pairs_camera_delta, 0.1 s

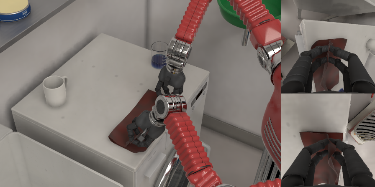R 99 15 1594, -13 69 72, 85 45 -28, 0, tips 18 -4 147, 18 7 147, -18 8 147, -18 -7 147. L -14 148 1442, -43 47 77, -74 -67 -1, 0, tips 18 7 144, 18 -3 142, -18 -7 144, -18 7 143. Camera 1973, 1 -74 -67

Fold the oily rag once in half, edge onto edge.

R: position x=+4 y=+8 z=+6 grip=+1 thumb thumb_x=+0 thumb_y=+31 thumb_z=-22 index index_x=+0 index_y=-43 index_z=-33 middle middle_x=+0 middle_y=-42 middle_z=-33 ring ring_x=+0 ring_y=+43 ring_z=-33 | L: position x=+3 y=+7 z=+4 rotation rx=-0.9 ry=+1.1 rz=-1.3 thumb thumb_x=+0 thumb_y=-23 thumb_z=-14 index index_x=+0 index_y=+31 index_z=-22 middle middle_x=+0 middle_y=+34 middle_z=-23 ring ring_x=+0 ring_y=-32 ring_z=-22
